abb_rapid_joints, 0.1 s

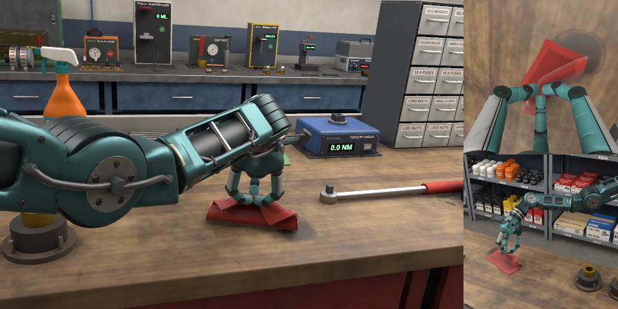R joints -32 59 39 45 -52 129, 622 447 953, 13 36 -92, -32 -87 -38, 5, tips 0 -11 149, 9 5 148, -9 5 147. Torso joints 644. Camera 370 -221 1288, 27 90 -33, 96 -27 6
MoveAbsJ [-31.7,59.5,39.1,44.6,-51.8,128.8], vmax, fine, tool0;
g_MoveTo 4.8;
Set_thumb [0.0,-11.3,148.8];
Set_index [9.0,5.2,147.6];
Set_middle [-9.0,5.2,147.5];
Set_torso [643.9];

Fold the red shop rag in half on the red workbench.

MoveAbsJ [-31.7,59.0,36.2,48.0,-48.5,124.5], vmax, fine, tool0;
g_MoveTo 24.0;
Set_thumb [0.0,13.2,131.3];
Set_index [-21.0,-12.0,121.2];
Set_middle [21.2,-12.3,120.9];
